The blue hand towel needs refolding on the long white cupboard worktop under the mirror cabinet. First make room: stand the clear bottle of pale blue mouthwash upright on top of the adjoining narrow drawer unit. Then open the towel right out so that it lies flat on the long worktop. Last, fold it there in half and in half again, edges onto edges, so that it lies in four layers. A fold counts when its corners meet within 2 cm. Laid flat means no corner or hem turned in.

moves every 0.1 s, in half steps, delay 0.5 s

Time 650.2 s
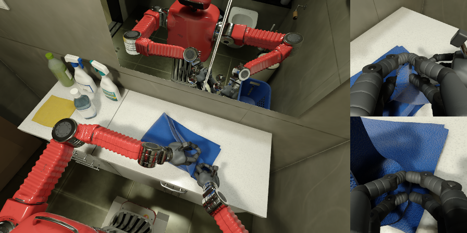C560 R549721305502571570597515482000t518492642i518502639m482507642r482492642e582660191 L534690314580556522527500404000t518504647i518494648m482491648r482507648e409665323

R495496498t500518490i500477486m500473484r500527484
R495496498501500502500m500473484r500528484
R496496500501500502500t500519490i500476486m500472483r500528483
R497496499500500504500
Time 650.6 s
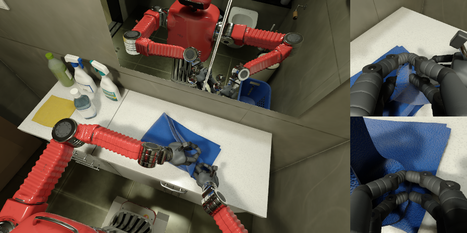C560 R548722305501571570597516482000t518493643i518503641m482507643r482493643e582660191 L534690314580556522527500404000t518504647i518494648m482491648r482507648e409665323

R497496499i500476485
Rt500520489i500475484m500472482r500528482
hold
hold
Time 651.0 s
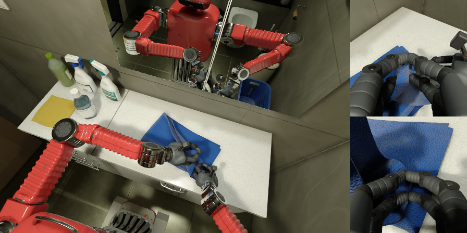C560 R547721305500571571597517482000t518493644i518502641m482506643r482494644e582660192 L534690314580556522527500404000t518504647i518494648m482491648r482507648e409665323

hold
R499496498m500471482
R499490498
R499484498
R499484498r500529482
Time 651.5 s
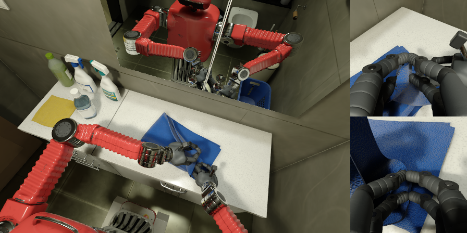C560 R547721305499571571597519482000t518493644i518502642m482506644r482494644e582660192 L534690314580556522527500404000t518504647i518494648m482491648r482507648e409665323

R499488498
hold
Rt500496503i500507505m500505503r500495503
Rt500500502i500503504
Rt500501502i500502504
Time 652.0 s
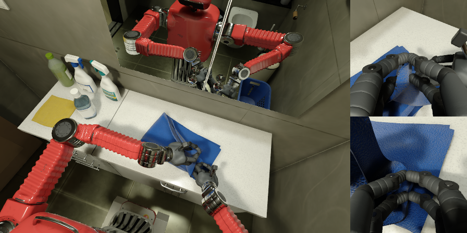C560 R546719305499571571597519482000t518493644i518502642m482505644r482494644e582659191 L534690314580556522527500404000t518504647i518494648m482491648r482507648e409665323

Rt500505500i500498501m500503501
Rt500506499i500496500
Rt500507499i500494500r500499500
Ri500495499m500498499r500502499
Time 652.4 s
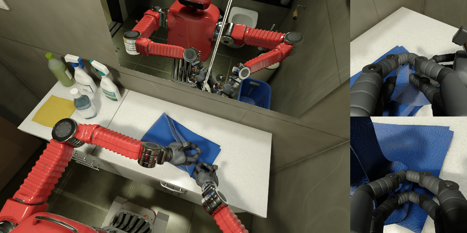C560 R546719305499571571597519482000t518491646i518504644m482506645r482494645e582659191 L534690314580556522527500404000t519504647i518494648m482491648r482507648e409665323

Rt500513494i500482491m500483493r500517493
R503496496t500522487i500469480m500470484r500530484
Rt500528482i500462472m500466478r500534478
Ri500463473
R502498499t500526483m500469479
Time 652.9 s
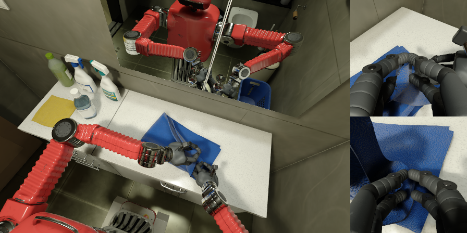C560 R546719305499571571597519482000t518494648i518506648m482510647r482489647e582659191 L534690314580556522527500404000t518504647i518494648m482491648r482507648e409665323

hold
R499498498
hold
hold
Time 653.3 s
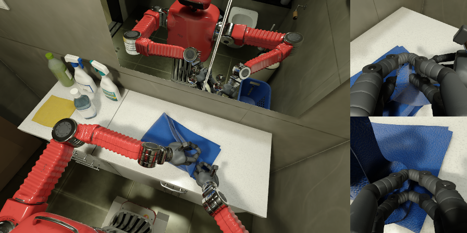C560 R547719305499571571597519482000t518496647i518505647m482505645r482495645e582660190 L534690314580556522527500404000t518504647i518494648m482491648r482507648e409665323

hold
hold
hold
hold
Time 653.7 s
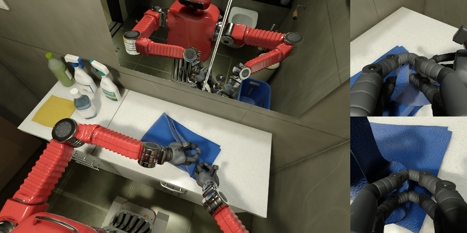C560 R547719305499571571597519482000t518496647i518505647m482505645r482495645e582660190 L534690314580556522527500404000t518504647i518494648m482491648r482507648e409665323

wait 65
R501494497
R503490494i500463474r500531479
R509484491t500519488i500472482m500477486r500523486
R511480487t500507495i500487493m500490496r500510496
R513478486t500495499i500503498m500504501r500496501
R511478486t500498500i500502500m500502502r500498502
R511480486501494502500t500496500i500505500m500505501r500495501
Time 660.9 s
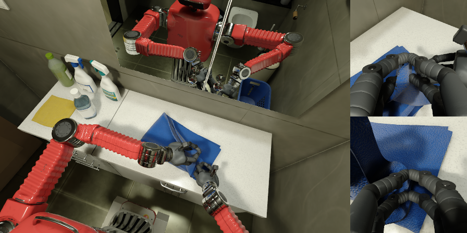C560 R547719305499571571597519482000t518496647i518505647m482505645r482495645e582660190 L534690314580556522527500404000t518504647i518494648m482491648r482507648e409665323

R506486486504486503500m500503501r500497501
R500490487507476505500t500495500i500506500m500506500r500495500
R495492487509470509500t500499500i500502500m500501500r500499500
R494494488510466511500t500496500i500504500m500504500r500496500
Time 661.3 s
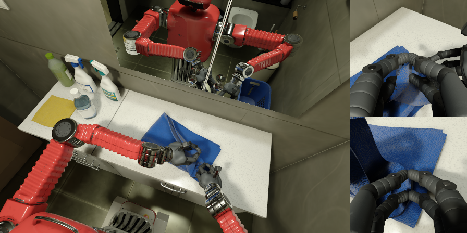C560 R549716303499571571597519482000t518494647i518505647m482505645r482494645e582665186 L534690314580556522527500404000t518504647i518494648m482491648r482507648e408665323

R494496489511464508500t500499500i500502500m500502500r500498500
R494496489511462508500t500495500i500505500m500505500r500495500
R495494487511462508500t500499500i500502500m500502500r500498500
R495494487512464510500t500496500i500504500m500504500r500496500
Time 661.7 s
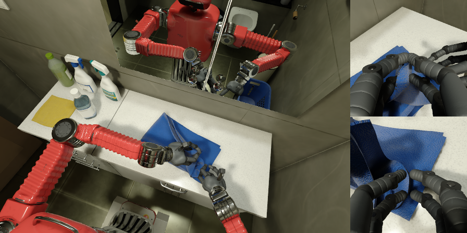C560 R550712300491569572597522492005t518489647i518510646m482511647r482489647e581682180 L534690314580556522527500404000t518504647i518494648m482491648r482507648e408665323

R494496489512464510500t500499500i500501500m500502500r500498500
R494498489509464509500t500495500i500505500m500505500r500495500
R494496489509464509500t500499500i500502500m500501500r500499500
R494496488511462508500t500496500i500504500m500504500r500496500
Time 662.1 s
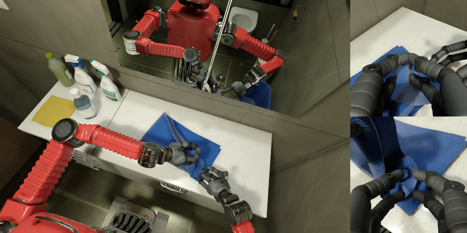C560 R549712298467562571594528519012t518486647i518514647m482514647r482486647e578699178 L534690314580556522527500404000t518504647i518494648m482491648r482507648e408665323

R494496488511462508500t500499500i500501500m500501500r500499500
R494496489510464511500t500495500i500505500m500505500r500495500
R493496490510466511500t500499500i500501500m500501500r500499500
R494496492508470507500t500496500i500504500m500504500r500496500
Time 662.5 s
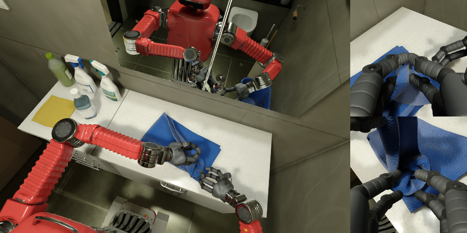C560 R547711295445553564584532545019t518483647i518517647m482518647r482482647e577705180 L534690314580556522527500404000t518504647i518494648m482491648r482507648e408665323

R495496494507476505500t500496500i500504500m500504500r500496500
R497498495504486503500
R498498496501494502500
R499498498500498500500
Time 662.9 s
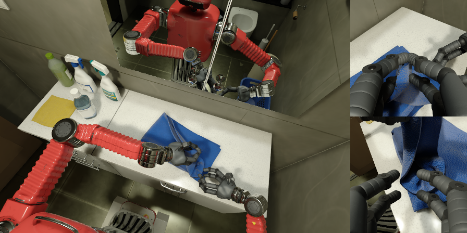C560 R545710293428546552568532565024t518480647i518520647m482520647r482480647e577709186 L534690314580556522527500404000t518504647i518494648m482491648r482507648e408665323

R499498498
hold
hold
hold
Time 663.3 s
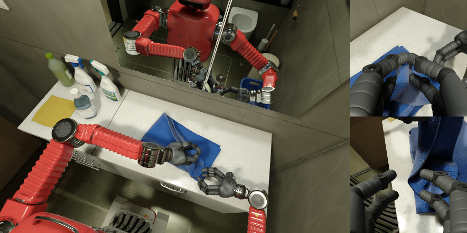C560 R544710291416539539552531580035t518474647i518525647m482525647r482475647e576713192 L534690314580556522527500404000t519504647i518494648m482491648r482507648e409665323

hold
hold
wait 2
R497496499502500499500m500499500r500501500
R494500501505500497500t500502499i500497499m500496499r500504499
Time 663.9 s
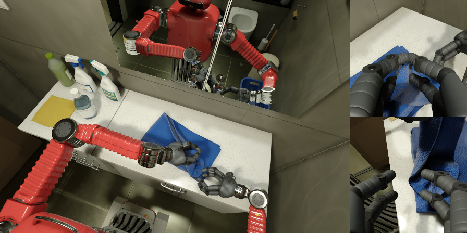C560 R544710291416539538551531580036t518474647i518526647m482526647r482474647e576713193 L534690314580556522527500404000t518504647i518494648m482491648r482507648e409665323

R488504502511500494500t500507498i500490497m500490497r500510497
R478510505515500490500t500503500i500497500m500497500r500503500
R472514508519500488500t500502500i500497500m500496500r500504500
R470514511519500488500t500509498i500487496m500486496r500514496
R470514511516500492500t500501501i500499501m500500501r500500501
R472510512509500495500t500503500i500495499m500495499r500505499
R472508512t500497502i500506503m500508503r500492503
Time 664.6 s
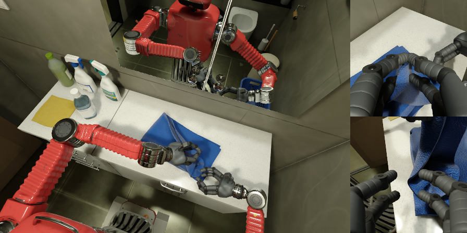C560 R543711292417539540551527581031t518476646i518523646m482522646r482478646e576714192 L534690314580556522527500404000t518504647i518494648m482491648r482507648e409665323

R472504512m500505501r500495501
R472502512
R474500511t500499500
R477498508i500501500
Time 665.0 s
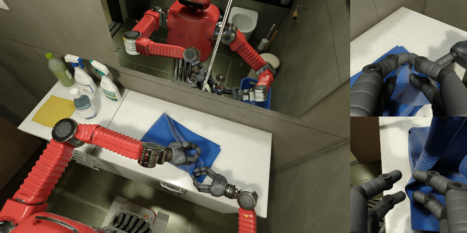C560 R536715294420540545553511584017t518482646i518515645m482514645r482486645e574718191 L534690314580556522527500404000t518504647i518494648m482491648r482507648e409665323

R484498504
R492498502
hold
hold
